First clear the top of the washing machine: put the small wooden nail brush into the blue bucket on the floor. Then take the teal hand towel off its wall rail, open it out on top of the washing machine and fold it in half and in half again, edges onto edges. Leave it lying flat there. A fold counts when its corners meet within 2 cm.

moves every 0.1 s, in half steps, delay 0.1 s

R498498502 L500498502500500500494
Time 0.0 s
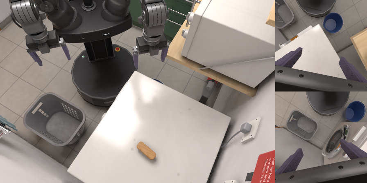C564 R409693381500600500596500527110e382610460 L513694380500600500596500527110e493619462

L499502494498498498500
L495508485493496497489
L492518467489494496500
L491526445483492495494
R500500502 L489534425478488492500
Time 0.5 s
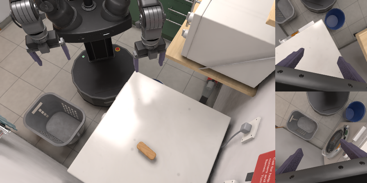C564 R409693381500600500596500527110e382610460 L512697374503600494595499530095e492620461

L487540413474486490494
L484544407470484491500
L484544405468484489495
L484542407468484489500
L486542405470484489494
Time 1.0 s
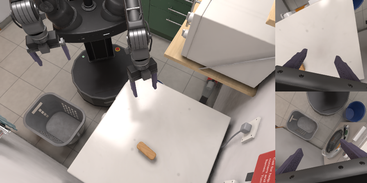C564 R409694381500600500596500527110e382610460 L508709349514595471590500544082e486625451

L486540405470484489500
L486540405468486489494
L486540407468486489500
L486540407468484489500
L487536413470484489500
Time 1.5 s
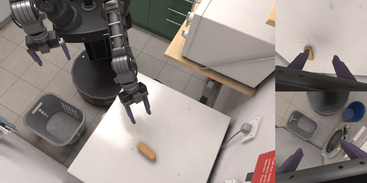C564 R409694381500600500596500527110e382610460 L504721322529582450582505556070e474638438

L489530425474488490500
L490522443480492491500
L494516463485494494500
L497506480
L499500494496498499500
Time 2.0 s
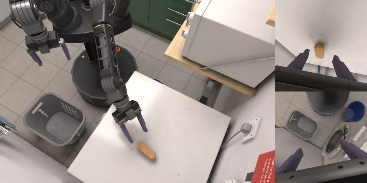C564 R409694381500600500596500527110e382610460 L502729306540569440577510563070e464657428

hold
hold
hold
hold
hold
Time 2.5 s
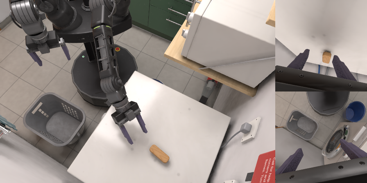C564 R409694381500600500596500527110e382610460 L502729305540569439577511563070e463658428

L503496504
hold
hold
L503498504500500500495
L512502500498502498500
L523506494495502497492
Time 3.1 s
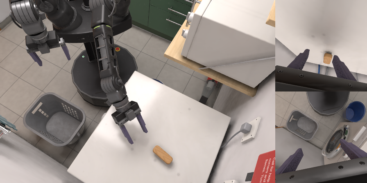C564 R409694381500600500596500527110e382610460 L502728306540569439577511563070e463658428

L538512485491502493500
L549516479488504492500
L557522476488504492500
L554524472490504491500
L546524474493502493500
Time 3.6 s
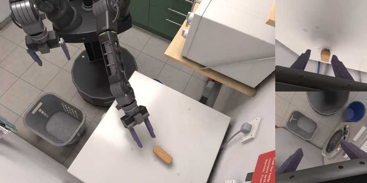C564 R409694381500600500596500527110e382610460 L513733301542561433579511560062e467664425

L534524476
L527520479
L522516484
L514512487
L509506492
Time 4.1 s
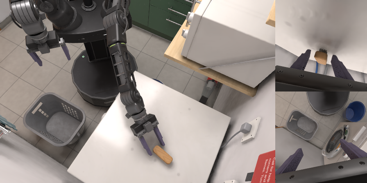C564 R409694381500600500596500527110e382610460 L523739294544558431580510559062e476677421

L506502499
hold
hold
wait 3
L498498502
hold
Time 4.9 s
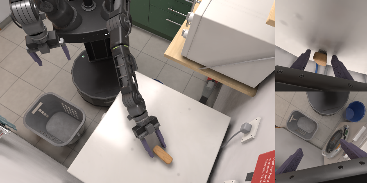C564 R409694381500600500596500527110e382610460 L524741293544558431580510559062e479681420

hold
hold
L500498502500500500460
L500498502500500500460
L501498504500500500460
L501498504500500500460
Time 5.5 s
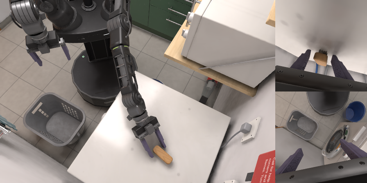C564 R409694381500600500596500527110e382610460 L524741292544558431580510559058e479681420

L498496502498500500460
L500498502498500500460
hold
hold
L499494506
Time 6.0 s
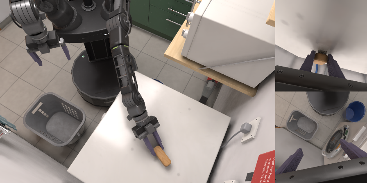C564 R409694381500600500596500527110e382610460 L524740292544558431580510559035e479681420

L497486509
L493470515
L490454524
L486444537504500501500
L483446554509498505500
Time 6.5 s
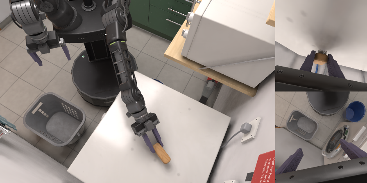C564 R409694381500600500596500527110e382610460 L522735295543557431580511559035e474672422

L478454575514496508500
L474468594518494511500
L472480608523494514500
L471488617527494516500
L470490621529492515500
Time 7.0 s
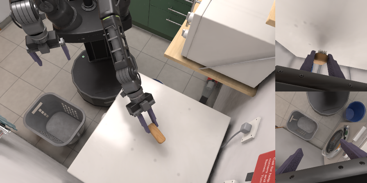C564 R409694381500600500596500527110e382610460 L516724317540570440577509563035e468645434

L468490623531492517500
L468490623531492517500
L470492623529492517500
L477492624527490518500e513456555
L481496625526488520500
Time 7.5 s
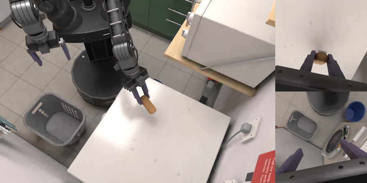C564 R409694381500600500596500527110e383610460 L507722350531588464572504569035e471626450

L485500624524484522500
L491502625522482523500
L495504625520482523500
L497506624520480523500
L500514620518480521500
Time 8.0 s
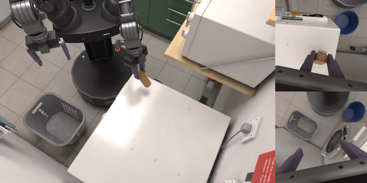C564 R409694381500600500596500527110e383610460 L503723385515598486561503579035e479615468

L504528609516478520500
L512546591513478514500
L521566574510476510500
L527582560505476507500
L531594549501476504500
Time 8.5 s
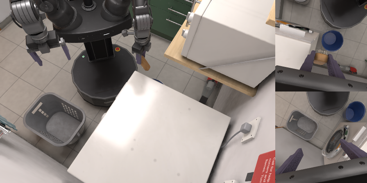C564 R409694381500600500596500527110e383610460 L505734412500600500543500590035e490613476

L532600545498476502500
L534600547498476498500
L537598548495478497500
L537596550493482493500
L537586548490484491500
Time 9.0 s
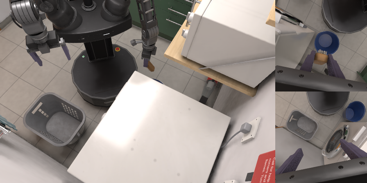C564 R409694381500600500596500527110e382610460 L515762425499600499521501598035e495620461

L532574545491486493500
L525558536493490495500
L516538524495494495500
L508520513497496496500
hold
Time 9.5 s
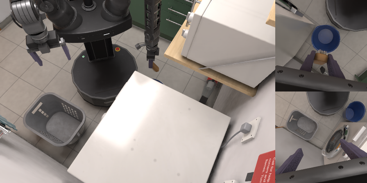C564 R410693381500600500596500527110e382610460 L523781436505600493510506599035e510630454

L500500502
hold
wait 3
L498500500
hold
hold
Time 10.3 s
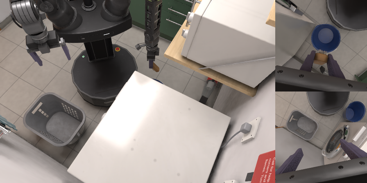C564 R409694381500600500596500527110e383610460 L523783436505600493510506599035e511631453

hold
R498500502
R498506502e500506500 L498504500e500506500
R498514502e500516500 L498514500e500516500
R498520502e500524500 L500522502e498524500
R500526502e500530500 L500528502e498528500
R500534502e500536500 L500534502e498536500
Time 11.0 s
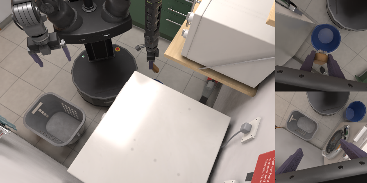C564 R409697381500600500596500527110e382613460 L523786436506600493510506599035e511635453

R498542502e502540500 L500540502e500542498
R498548502e502540500 L498546500e505546495
R498548502e502540498 L498548500e507548495
R498544500e502540500 L500544502e504544497
R498540500e502540500 L500538500e500540500
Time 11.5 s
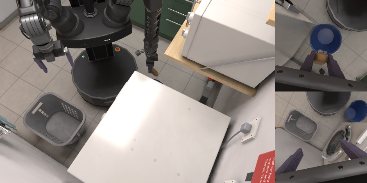C564 R409709381500600500596500527110e383624460 L523798436505600493510506599035e512647452

R500538502e500540500 L500536500e500538500
R500534502e500540500 L500534500e498538502
R498536502e500540500 L500536502e498538500
R498540502e500540500 L498540502e500542498
R498538502e500540500 L498540502e500540500
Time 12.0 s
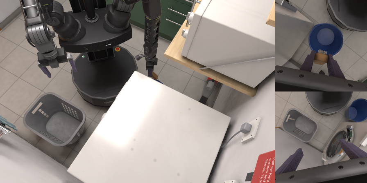C564 R410720381500600500596500527110e383635460 L523809436505600493510507599035e512658452

R498540502e500540500 L500538500e500540500
R498538502e500540500 L500538500e500538500
R500536502e500540500 L500536502e498538500
R500538500e502540500 L498538502e500540500
R498540500e502540500 L498538500e500540500
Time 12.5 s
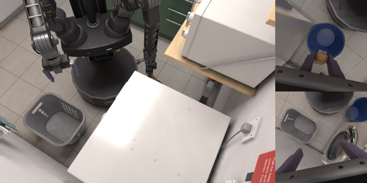C564 R410732381500600500596500527110e383647460 L523821436505600493510507599035e512669452

R498538502e500540500 L500538500e498538500
R498538502e500540500 L500538500e500540500
R498538502e500540500 L500538502e500540500
R500540502e500540500 L500540502e500540500
R500538502e500540500 L498536500e498538500
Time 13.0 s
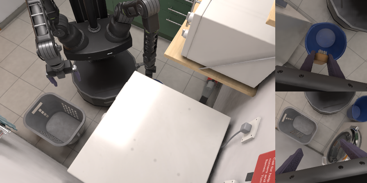C564 R409743381500600500596500527110e383658460 L523832436506600493509507599035e512681452

R498538502e500540500 L500536500e498538500
R498538500e500540500 L500538502e500540500
R500538500e502540500 L500538502e500540500
R500536502e500540500 L498538500e498538500
R498538502e500540500 L498538500e500540500
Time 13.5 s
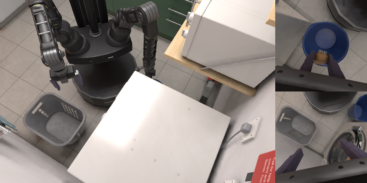C564 R410754381500600500596500527110e383669460 L523843436505600493510507599035e512692452

R498538502e500540500 L500538500e500540500
R498540502e502540500 L500538500e500540500
R498540500e502540500 L500540500e500540500
R500538500e500540500 L500538502e498540500
R500534502e500540500 L500534502e496536503
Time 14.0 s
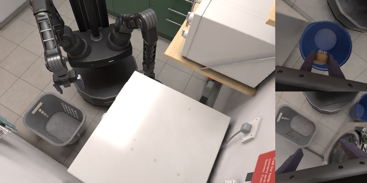C564 R409765381500600500596500527110e383680460 L523855436505600493509507599035e512703452

R498530502e498540502 L498530500e493532505
R498524502e498534502 L498522500e493526505
R500516502e500522500 L500514502e496516503
Re500508500 L500508500e500510498
hold
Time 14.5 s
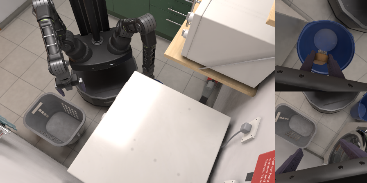C564 R410773381500600500596500527110e382690460 L523862436506600493509507599035e511711453

hold
hold
L509506503
L517516505
L525534504
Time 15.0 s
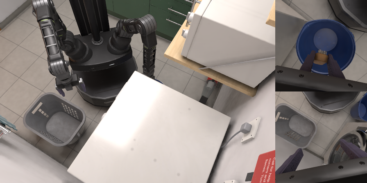C564 R409773381500600500596500527110e382690460 L524864436506600493510506599035e512712453

L531550505
L531566503
L527578502
L518586499
L508590499
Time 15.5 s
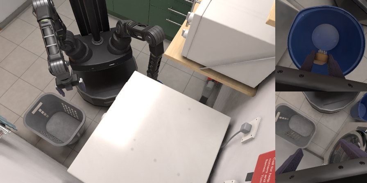C564 R410773381500600500596500527110e382690460 L532882437505600493509506599035e524727448

L504594497
L504594497
L506592497
L506592497
L506592497
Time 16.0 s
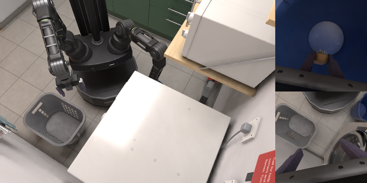C564 R410773381500600500596500527110e382690460 L533909436505600493509506599035e532754442

L504590497
L504584497
L504576499
L504562499
L502550500
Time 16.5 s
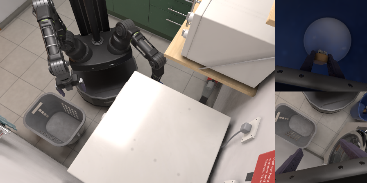C564 R410773381500600500596500527110e382690460 L534933436505600493509506599035e533779442

L502536498
L502524500
L502514500
L500508500
R498500500
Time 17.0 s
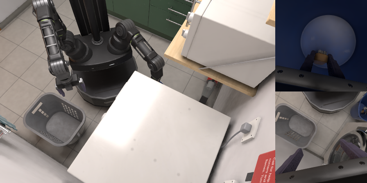C564 R410773381500600500596500527110e382690460 L535941435506600493509506599035e531788443

L500504500500502500500
hold
L502504500
L500498500500500500500
hold
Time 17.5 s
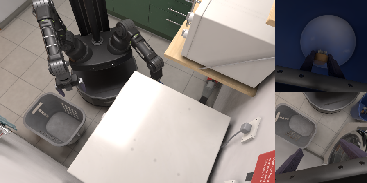C564 R409773381500600500596500527110e383690460 L535941435506600494510506599035e530789443

hold
hold
L500500500500500500521
hold
hold
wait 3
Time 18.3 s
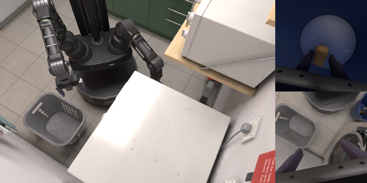C564 R409773381500600500596500527110e382690460 L535941435506600494510506599051e530789443

L500496500
L500490500
L500480500
L498458502
L496434503
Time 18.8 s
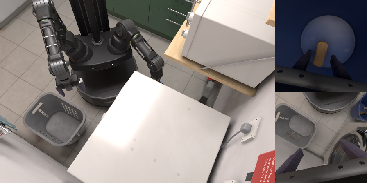C564 R409773381500600500596500527110e382690460 L535939435506600494510506599056e531786442

L496414503
L496402503
L494396503
L495396505
L495396505
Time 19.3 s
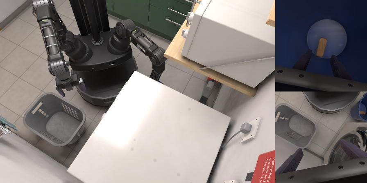C564 R409773381500600500596500527110e383690460 L534915436506600493510506599056e533763441

L494394503
L494394503
L492396503
L487400504
L480402501
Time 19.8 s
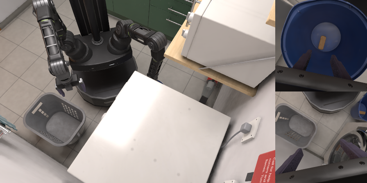C564 R409773381500600500596500527110e383690460 L532886437506600493510506599056e527733446

L471416499
L467432498
L469452497
L475472498
L486486498
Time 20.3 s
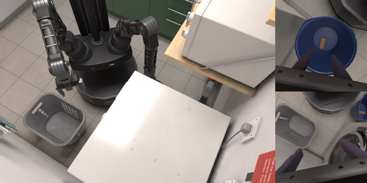C564 R409773381500600500596500527110e383690460 L525865436506600493510506599056e513714452

hold
hold
hold
R500496502 L500496500
R500490502e500490500 L500490500498500500500e505492503
R498482502e500480500 L500482500e506484501
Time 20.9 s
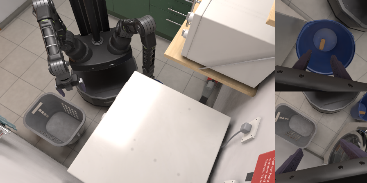C564 R410773381500600500596500527110e382690460 L523863436506600494510506599056e510712452

R498476502e500474500 L500476500e504476499
R498468502e500468500 L500468502e502470500
R500460500e500462500 L500460502e500462500
R500456500e500460500 L498456500e498458500
R498450502e498460500 L498450500e492454503
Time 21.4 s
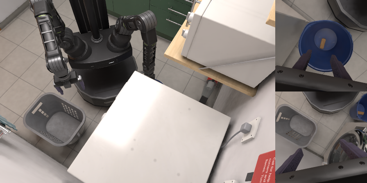C564 R410765381500600500596500527110e382682460 L523855436506600493510507599056e511704453

R498450502e498460502 L500448500e493452505
R498456502e502460500 L500456502e498458500
R500458502e502460500 L500460502e500460498
R500458502e500460500 L498458500e500460498
R498458502e500460500 L500458500e500460500
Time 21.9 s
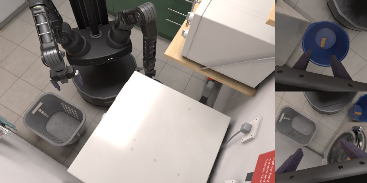C564 R410752381500600500596500527110e382671460 L523842436506600493510506599056e510691453

R498462500e502460500 L500462502e502462498
R498460500e502460500 L500460502e500462498
R498460502e500460500 L498460500e500462498
R500458502e500460500 L498458500e500460500
R500460502e500460500 L500458500e500460500
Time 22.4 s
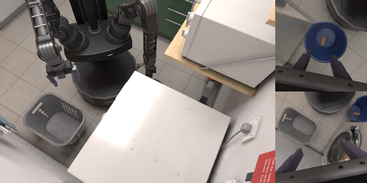C564 R409741381500600500596500527110e382660460 L523831436506600493510507599056e510680453

R498462502e502460500 L500460502e502462498
R498458502e500460500 L500460502e500460500
R498458502e500460500 L500458500e500460500
R498460502e502460500 L498460500e502462498
R500458502e502460500 L498458500e500460500
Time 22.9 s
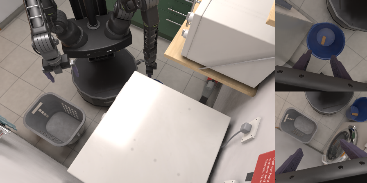C564 R409730381500600500596500527110e382648460 L523820436506600493510506599056e510669453

R500458500e500460500 L500458502e500460500
R498458500e500460500 L500458502e500460500
R498460502e500460500 L500460502e502462498
R498460502e500460500 L500460500e500460498
R498458502e500460500 L498458500e500460500
